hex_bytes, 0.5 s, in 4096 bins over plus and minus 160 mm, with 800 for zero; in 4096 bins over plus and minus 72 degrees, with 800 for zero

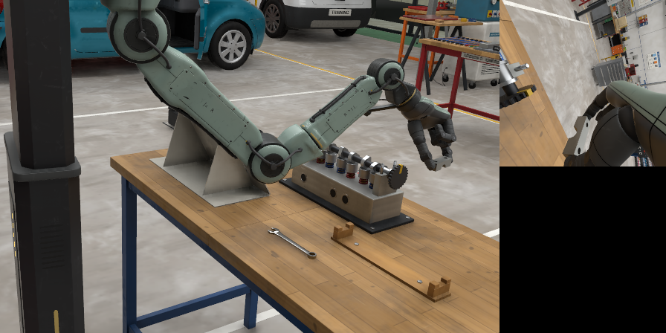R 501 465 1381, 37 84 -40, 73 0 68, 43, tips 19 14 149, 19 99 150, 8 54 76, -13 51 67. Base. Camera 1549, 2 35 94, 100 -7 0

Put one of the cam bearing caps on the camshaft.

C127FA4F38677FD892C1C800800800800800800800800800800800800800800800
